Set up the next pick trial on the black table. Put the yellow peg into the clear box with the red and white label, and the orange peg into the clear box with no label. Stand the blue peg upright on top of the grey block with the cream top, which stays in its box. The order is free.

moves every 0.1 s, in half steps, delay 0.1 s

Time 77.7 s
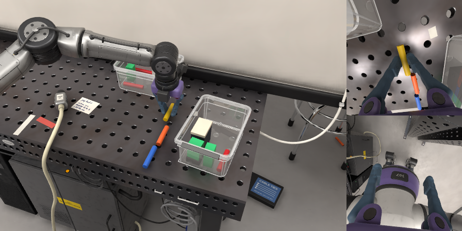C543 R407619287500600500467500405100e386584212 L500666433505599513595500468013e417601427

L497418501
L498412504500498500500
L496416507500494500500
L487432525500484500500
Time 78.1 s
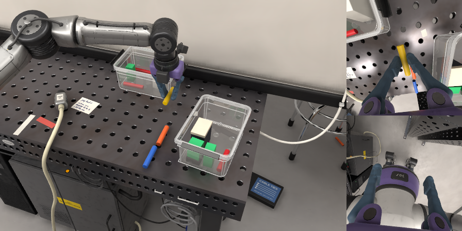C543 R407619287500600500467500405100e386584212 L499650433505599513595499469013e416597426

L479452545501476498500
L473474556501470498500
L472490558501468498500
L472496558501468498500
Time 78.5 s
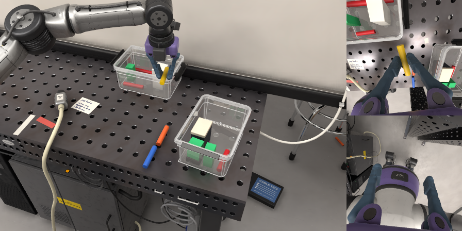C543 R407619287500600500467500405100e386584212 L495638441504599514599498485013e414594427

L472496558501468498500
L471496560501466498500
L471498560501466498500
L472500558502468496500
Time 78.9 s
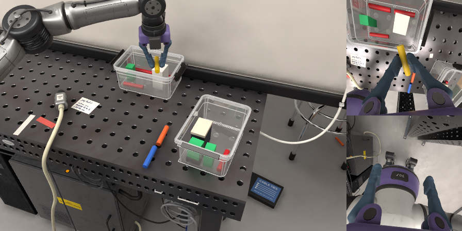C543 R407619287500600500467500405100e386584212 L489637455502599515599496511013e410596430

L472498558504468497500
L472498558501468498500
L472500558501468498500
L472512558501468498500
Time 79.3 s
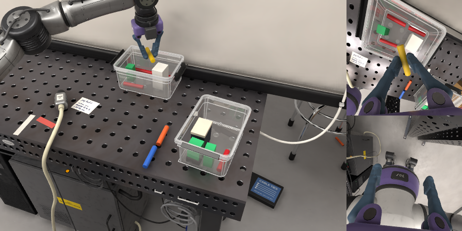C543 R407619287500600500467500405100e386584212 L482637469501599515592494538013e408598433

L474522554501470498500
L482536536501480498500
L491544518503490499500
L498534508
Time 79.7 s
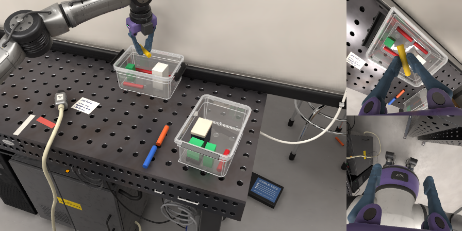C543 R407619287500600500467500405100e386584212 L477642479499599515584492554013e407601434

L501520503
L500510500
hold
L500500500
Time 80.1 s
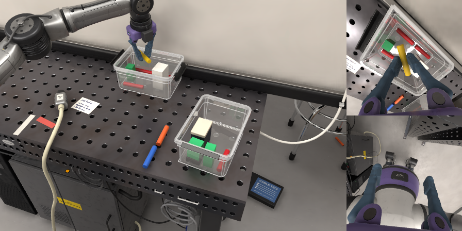C543 R407619287500600500467500405100e386584212 L477647480499599517583492555013e406604436

hold
L500500500
L500506500
L500516500
L500526500
